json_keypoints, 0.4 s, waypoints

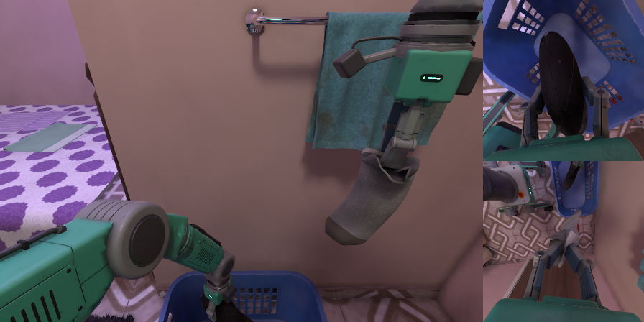R 408 -204 985, -1 0 -100, 94 -34 -1, 7. L 521 65 390, -1 0 -100, 81 -59 -1, 58. Base. Head 0 30. Camera 134 -2 1138, 86 0 -50, 0 -100 0
{"right": {"points": [408.6, -204.2, 1104.7, 395.3, -199.4, 984.8, 420.3, -208.5, 984.6]}, "left": {"points": [522.2, 64.2, 509.5, 553.0, 41.6, 389.2, 489.5, 87.5, 389.9]}, "base": [0.0, 0.0, 0.000], "head": [0.001, 0.523]}

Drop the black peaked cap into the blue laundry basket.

{"right": {"points": [408.6, -203.9, 1104.8, 396.4, -199.8, 984.8, 419.0, -207.9, 984.7]}, "left": {"points": [524.6, 61.6, 455.2, 553.0, 41.3, 335.2, 496.4, 82.4, 335.2]}, "base": [0.0, -0.1, 0.000]}
